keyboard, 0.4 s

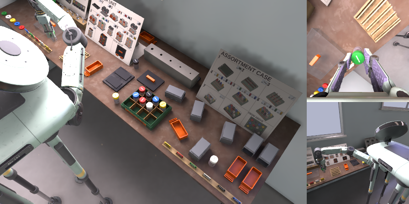R -613 1005 1176, 0 100 0, 6 0 -100, 32. Base. Camera 1143, 0 83 56, 100 0 0

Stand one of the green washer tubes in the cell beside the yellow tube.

> d15 r13 s11 x6
